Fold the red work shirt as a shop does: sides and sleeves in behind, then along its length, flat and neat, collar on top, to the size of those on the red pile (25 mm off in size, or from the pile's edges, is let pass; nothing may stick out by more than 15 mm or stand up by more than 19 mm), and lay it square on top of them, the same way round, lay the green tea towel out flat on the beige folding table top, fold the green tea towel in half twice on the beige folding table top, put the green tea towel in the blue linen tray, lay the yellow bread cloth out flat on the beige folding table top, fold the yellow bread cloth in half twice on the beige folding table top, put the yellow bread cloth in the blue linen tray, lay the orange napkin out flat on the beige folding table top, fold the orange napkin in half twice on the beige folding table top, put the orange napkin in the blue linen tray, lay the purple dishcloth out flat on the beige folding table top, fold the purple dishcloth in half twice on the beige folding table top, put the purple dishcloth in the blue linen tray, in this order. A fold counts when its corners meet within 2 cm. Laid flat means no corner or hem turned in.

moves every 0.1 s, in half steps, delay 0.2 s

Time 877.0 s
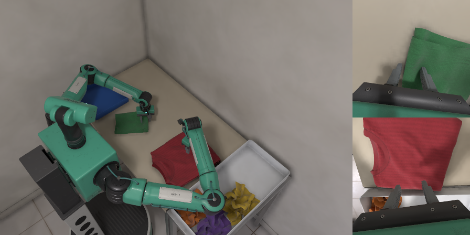C552 R517834459501600500564499577050e535797370 L446882543493600499402493482044e364801569

L498504498
hold
hold
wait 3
L496504499500500498500
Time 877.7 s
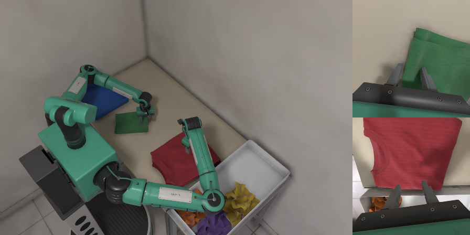C552 R517834459501600500564499577050e535797370 L446883543493600499402493482044e364802569

L496504499500500498494
L494502499
L492502497498500502490
L490504497
L490504497500500502495
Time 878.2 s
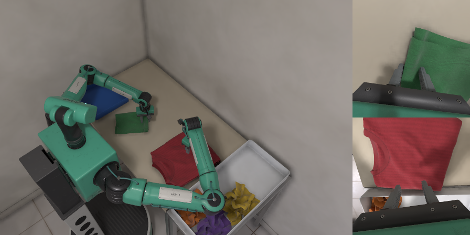C552 R517834459501600500564499577050e535797370 L446883543494600499402494483033e363802569

L490502497501500504500
L492504497499500504494
L492504499499500504500
L490502497501500504494
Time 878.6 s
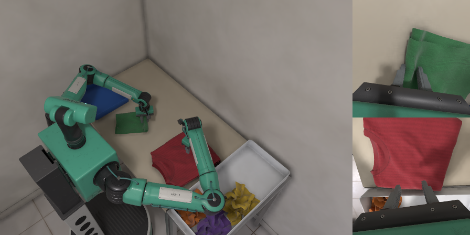C552 R517834459501600500564499577050e535797370 L444883542492600499402492483028e363802569

L490502497
L490504497500500502494
L490502497498500500500
L490502497498500500493
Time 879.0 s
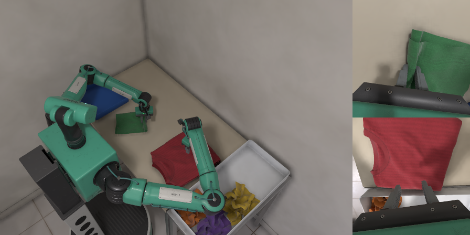C552 R518834459501600500564499577050e535797370 L443883542490599498402490483017e363802569

L490504497
L490504499500500500494
L492502499500500500494
L494504499500500500495
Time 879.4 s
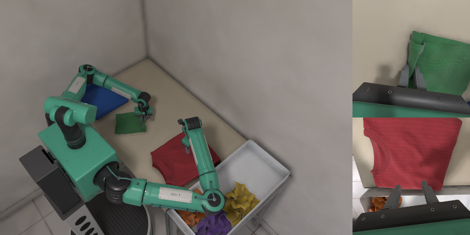C552 R517834459501600500564499577050e535797370 L442882542490599498402489483011e362802569

L496504499500500500495
L496504499500500500495
hold
hold
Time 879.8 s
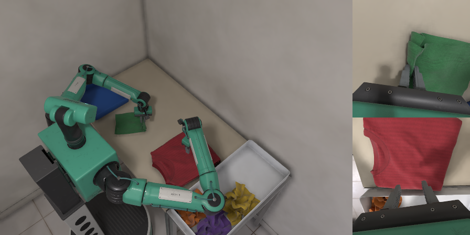C552 R518834459501600500564499577050e535797370 L441882542490599498402489483009e362801569

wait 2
L492498499
L488492498
L483482496499498496500
L479470495501498494500
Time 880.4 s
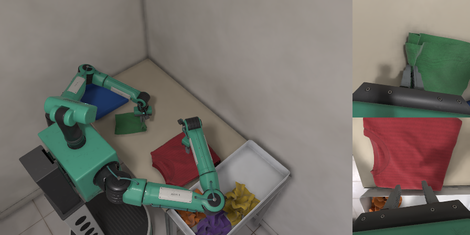C552 R518834459501600500564499577050e535797370 L441882542490599498402489483004e361801569

L473458494501500494500
L469452494501500494490
L469450492501500494500
L469450492501500494500
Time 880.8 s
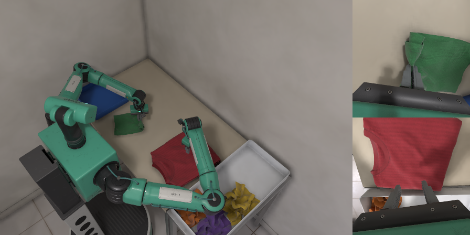C552 R517834459501600500564499577050e535797370 L435874541494600499402494482003e353798571

L469450494501500494500
L469450496501500494500
L469448496
L471448494500500498500
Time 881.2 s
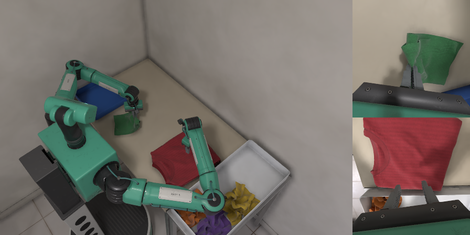C552 R517834459501600500564499577050e535797370 L430865540498600500402498482003e346794571

L471450494
L473450494
L473450494e476474499
Re501496504 L471448494
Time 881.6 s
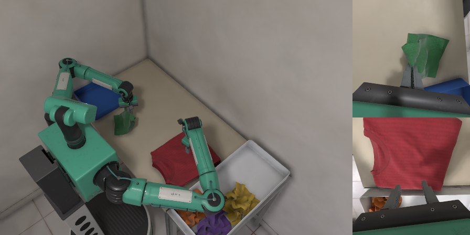C552 R517834459501600500564499577050e535797370 L424855539500600500402500482003e338790571

L471448494
L471448494
L471450494
L469448498
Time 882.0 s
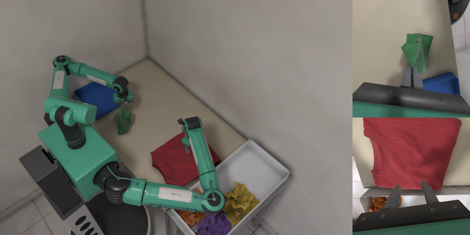C552 R517834459501600500564499577050e535796370 L418844538500600500402500482003e332785570

L470450500500494500500
L468452502500488500500
L466454505500484500500
L465456507500484500500
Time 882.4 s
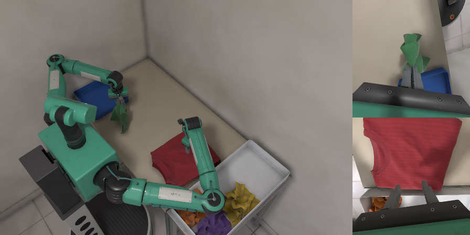C552 R517834459501600500564499577050e535796370 L411833538500600500402500478003e323781568

L467460507500484500500
L473466506500488502500
L480476503500492502500
L488486502500494500500
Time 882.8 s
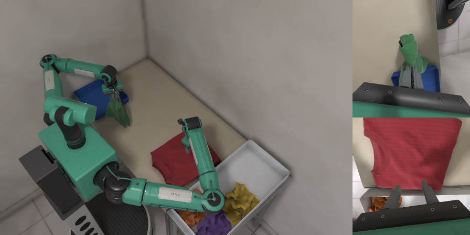C552 R517834459501600500564499577050e535796370 L405825540501600500405500469003e317780566

L494492501
hold
hold
hold
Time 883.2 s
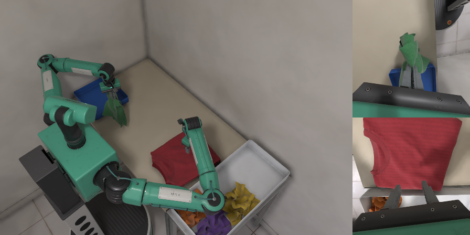C552 R517834460501600500564499577050e535796370 L403823540500600500406500466003e314779565

hold
hold
L499498496
hold
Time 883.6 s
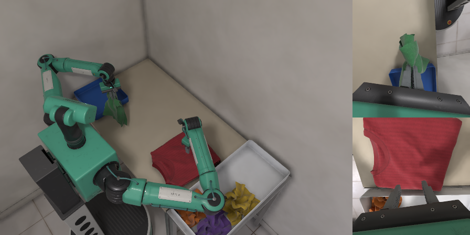C552 R517834460501600500564499577050e535796370 L403823540500600500406500466003e314779565

hold
hold
hold
hold
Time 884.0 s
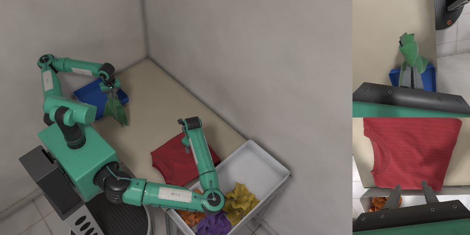C552 R517834459501600500564499577050e535796370 L403823540500600500406500466003e314779565

hold
hold
hold
hold
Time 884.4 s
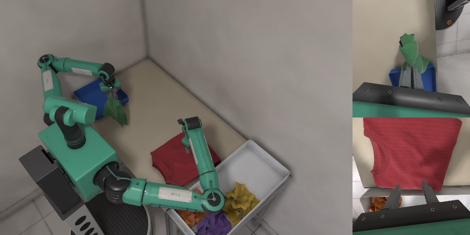C552 R517834459501600500564499577050e535796370 L403823540500600500406500466003e314779565

hold
hold
hold
hold
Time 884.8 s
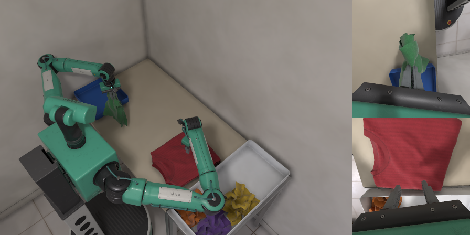C552 R517834459501600500564499577050e535796370 L403823540500600500406500466003e314779565

hold
hold
hold
hold
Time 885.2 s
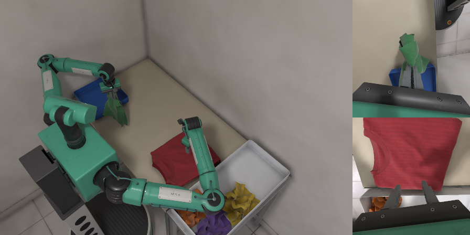C552 R517834459501600500564499577050e535796370 L403823540500600500406500466003e314779565

L494498501500498500500
L487494506500496500500
L474490514500492500500
L462486519500488500500
L451482527500486500500
L446480532500486500500
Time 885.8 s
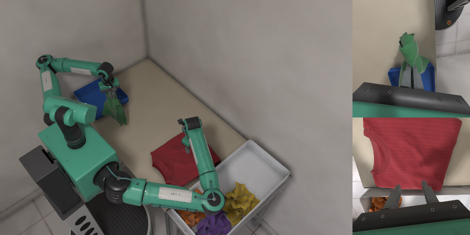C552 R517834460501600500564499577050e535796370 L401822542500600500407500463003e311779564

L446482536500486500500
L446484536500486502500
L446486536500486502500
L448490535502490500500
